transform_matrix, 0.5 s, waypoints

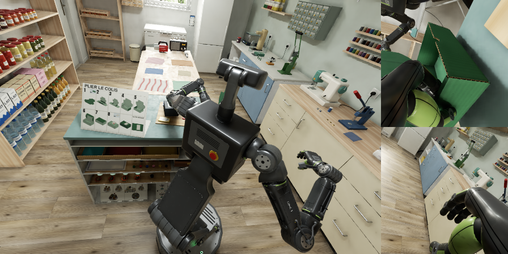R 391 -342 1013, 36 21 -91, 78 45 42, 47, tips 15 16 125, 21 77 125, 4 78 125, -12 78 121, -28 80 109. L 450 359 941, 28 -42 -86, 70 71 -12, 3, tips 16 -28 123, 21 -46 124, 4 -46 124, -12 -47 122, -28 -105 101. Base. Camera -546 -270 1701, 61 47 -63, 68 -72 12
right matrix: -0.501 0.785 0.364 0.391 0.865 0.454 0.212 -0.342 0.001 0.421 -0.907 1.013; gripper: 0.047; thumb: 0.015 0.016 0.125; index: 0.021 0.077 0.125; middle: 0.004 0.078 0.125; ring: -0.012 0.078 0.121; little: -0.028 0.080 0.109
left matrix: -0.660 0.697 0.280 0.450 0.569 0.707 -0.420 0.359 -0.491 -0.118 -0.863 0.941; gripper: 0.003; thumb: 0.016 -0.028 0.123; index: 0.021 -0.046 0.124; middle: 0.004 -0.046 0.124; ring: -0.012 -0.047 0.122; little: -0.028 -0.105 0.101
base: 0.000 0.000 0.000

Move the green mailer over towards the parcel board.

right matrix: -0.501 0.785 0.365 0.392 0.865 0.454 0.212 -0.342 0.001 0.422 -0.907 1.013; thumb: 0.015 0.016 0.124; middle: 0.004 0.077 0.125
left matrix: -0.663 0.696 0.276 0.448 0.568 0.708 -0.419 0.364 -0.487 -0.121 -0.865 0.928; gripper: 0.000; thumb: 0.018 -0.057 0.112; index: 0.019 -0.026 0.113; middle: 0.006 -0.035 0.116; ring: -0.012 -0.046 0.121; little: -0.028 -0.106 0.101
